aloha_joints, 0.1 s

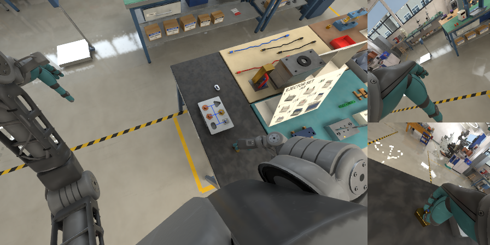R joints -64 1 36 122 75 -69 -99, 74 -361 56, 0 0 -100, 61 79 0, 8, tips 15 34 124, 24 57 125, 6 58 126, -10 43 55. L joints 56 8 -19 92 14 -107 20, 642 154 478, 0 0 -100, -100 0 0, 96, tips 15 12 123, 21 -106 124, 4 -106 125, -13 -107 122. Torso joints 549. Base. Camera 202 -31 835, 25 -18 -95, -59 -81 0
[0.976, 0.134, -0.337, 1.609, 0.240, -1.875, 0.356, 1.00, 0.015, 0.012, 0.123, 0.021, -0.106, 0.124, 0.004, -0.106, 0.125, -0.013, -0.107, 0.122, -1.110, 0.017, 0.625, 2.132, 1.306, -1.201, -1.728, 0.09, 0.015, 0.034, 0.124, 0.024, 0.057, 0.125, 0.006, 0.058, 0.126, -0.010, 0.043, 0.055, 0.549, 0.000, 0.000, 0.000]

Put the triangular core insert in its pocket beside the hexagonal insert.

[0.975, 0.134, -0.337, 1.609, 0.240, -1.875, 0.356, 1.00, 0.015, 0.012, 0.123, 0.021, -0.106, 0.124, 0.004, -0.106, 0.125, -0.013, -0.107, 0.122, -1.081, 0.041, 0.628, 2.133, 1.297, -1.207, -1.678, 0.00, 0.016, 0.042, 0.122, 0.023, 0.055, 0.124, 0.006, 0.054, 0.124, -0.010, 0.043, 0.056, 0.550, 0.000, 0.000, 0.000]
